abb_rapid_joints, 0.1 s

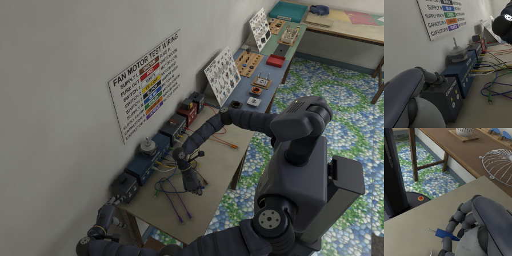R joints 69 23 -96 82 -66 77 122, 384 -47 50, -34 -26 -90, -48 87 -7, 1, tips 18 34 106, 18 56 108, 7 44 67, -10 42 59, -21 40 54. L joints 64 32 -56 29 132 -85 -75, 638 242 152, -16 -58 -80, -44 76 -47, 96, tips 15 12 123, 21 -106 124, 4 -106 125, -13 -107 122, -28 -104 102. Torso joints 732. Camera 188 613 1166, 25 -67 -70, -93 -37 1
T_ROB_R: MoveAbsJ [68.9,23.2,-95.6,82.3,-66.3,76.5,122.0], vmax, fine, tool0;
T_ROB_R: g_MoveTo 1.1;
T_ROB_R: Set_thumb [17.7,34.2,106.2];
T_ROB_R: Set_index [18.4,56.3,108.5];
T_ROB_R: Set_middle [6.8,44.3,67.2];
T_ROB_R: Set_ring [-9.9,41.9,59.0];
T_ROB_R: Set_little [-21.3,40.4,53.6];
T_ROB_L: MoveAbsJ [64.2,31.6,-55.6,28.8,131.8,-85.0,-74.7], vmax, fine, tool0;
T_ROB_L: g_MoveTo 96.0;
T_ROB_L: Set_thumb [15.0,12.0,123.1];
T_ROB_L: Set_index [21.1,-105.7,124.2];
T_ROB_L: Set_middle [4.0,-106.2,125.3];
T_ROB_L: Set_ring [-12.5,-106.9,121.5];
T_ROB_L: Set_little [-28.1,-104.4,102.2];
Set_torso [731.6];

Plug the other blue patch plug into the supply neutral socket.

T_ROB_R: MoveAbsJ [70.4,23.3,-96.7,82.5,-67.0,81.7,115.9], vmax, fine, tool0;
T_ROB_R: g_MoveTo 0.0;
T_ROB_R: Set_thumb [17.7,36.4,104.9];
T_ROB_R: Set_index [19.4,52.3,106.4];
T_ROB_R: Set_middle [6.8,44.3,67.4];
T_ROB_R: Set_ring [-9.9,41.9,60.0];
T_ROB_R: Set_little [-21.3,40.4,54.6];
T_ROB_L: MoveAbsJ [64.2,31.7,-55.6,28.9,131.8,-85.0,-74.7], vmax, fine, tool0;
